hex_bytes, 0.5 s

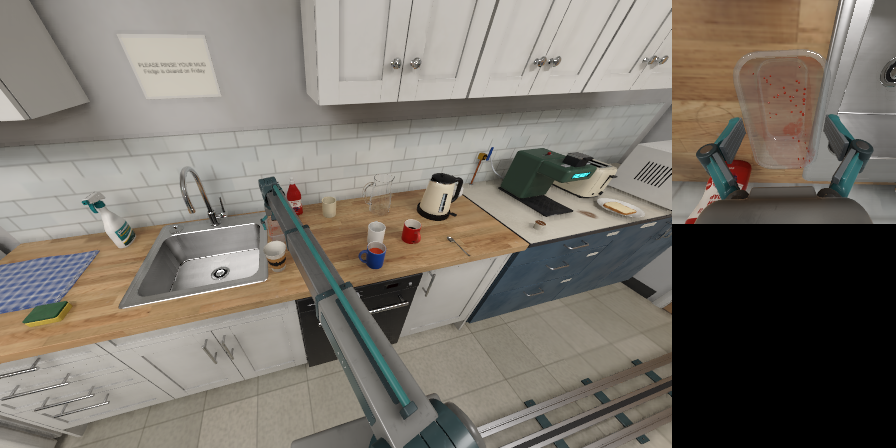R -294 693 868, 0 100 0, -95 0 -32, 96. Camera 748, 0 61 79, 100 0 0

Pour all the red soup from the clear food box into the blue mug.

9C87B5422800800800000
